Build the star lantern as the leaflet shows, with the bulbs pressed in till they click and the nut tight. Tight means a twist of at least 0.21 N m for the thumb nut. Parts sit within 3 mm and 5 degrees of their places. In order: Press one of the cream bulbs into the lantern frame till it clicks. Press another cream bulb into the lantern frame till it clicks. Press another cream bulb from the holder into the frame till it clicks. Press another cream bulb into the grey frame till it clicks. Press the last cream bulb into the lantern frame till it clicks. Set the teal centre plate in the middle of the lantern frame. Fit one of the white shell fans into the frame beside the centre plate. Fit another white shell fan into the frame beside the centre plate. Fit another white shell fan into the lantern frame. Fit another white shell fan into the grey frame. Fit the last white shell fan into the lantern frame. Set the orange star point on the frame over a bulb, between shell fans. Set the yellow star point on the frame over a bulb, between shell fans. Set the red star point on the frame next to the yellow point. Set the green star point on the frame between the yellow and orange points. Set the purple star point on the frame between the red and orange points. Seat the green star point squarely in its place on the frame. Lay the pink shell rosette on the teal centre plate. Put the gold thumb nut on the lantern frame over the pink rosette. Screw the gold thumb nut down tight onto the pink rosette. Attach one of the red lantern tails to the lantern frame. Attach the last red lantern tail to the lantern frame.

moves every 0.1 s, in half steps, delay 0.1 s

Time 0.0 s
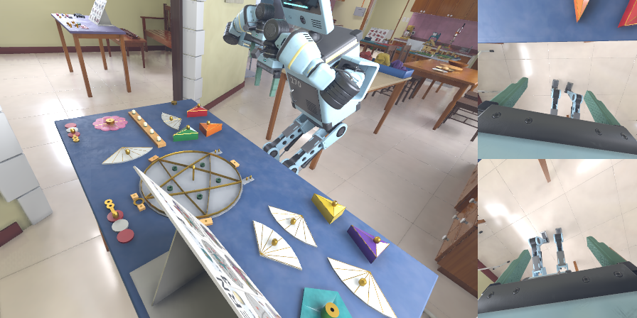C536 R536575577500600500457500590110e500556635 L538583483500600500456500590110e595560441

hold
B501501501
B505504502
B511508504
B517513505
B522517507
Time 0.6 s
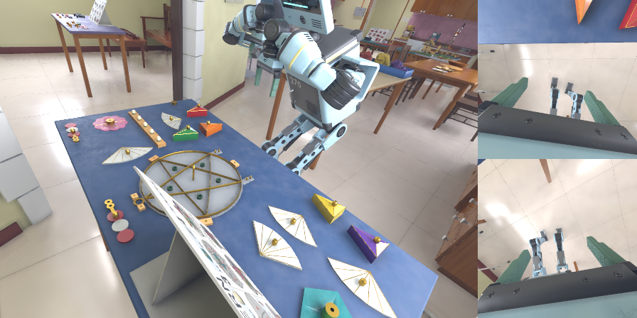C536 R535575574500600500456500590110e499556632 L538583481500600500456500590110e594560439

B526521509
B530524511
B534527513
B538530514
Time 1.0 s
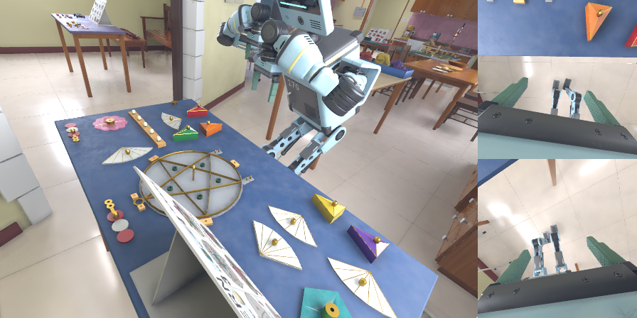C536 R529575559500600500454500589110e491556615 L534583465500600500454500589110e592560425

B541532514
B543534515
B545536516
B546538517
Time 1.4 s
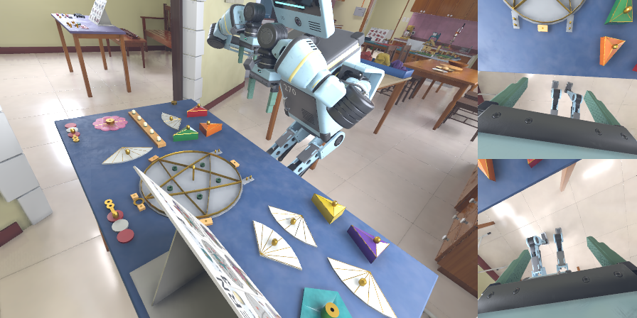C536 R520575533500600500450500586110e480556588 L529583440500600500450500586110e589560403

B547538517
B548538517
B547537517
B546537517
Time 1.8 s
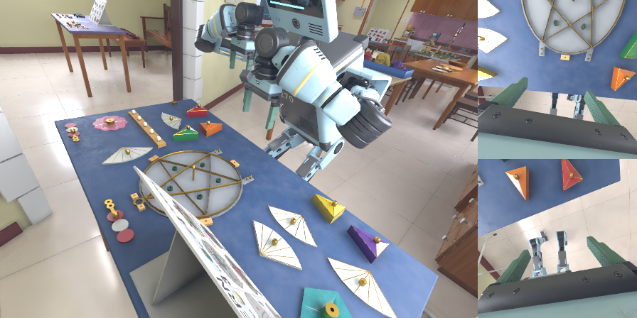C536 R511575503500600500445500584110e468556556 L526583410500600500445500584110e587560376

B544536516
B542534515
B540532515
B536529513
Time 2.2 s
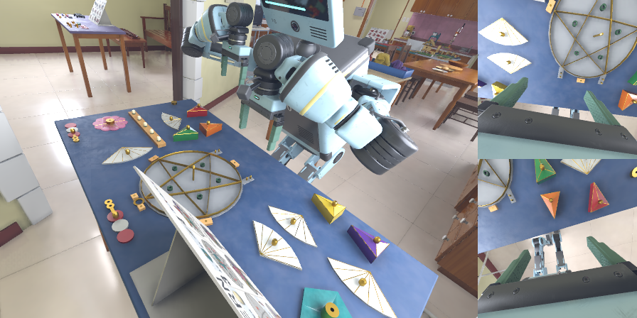C536 R504575474500600500441500581110e458556525 L523583382500600500441500581110e586560352

B533525512
B529522510
B524519509
B519515507
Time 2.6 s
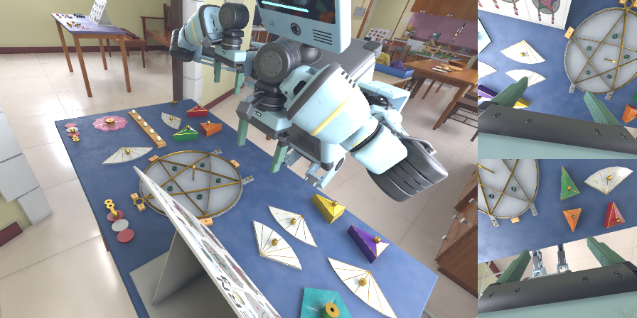C536 R500575452500600500438500579110e452556502 L522583362500600500438500578110e586560333

B514511505
B509507503
hold
hold
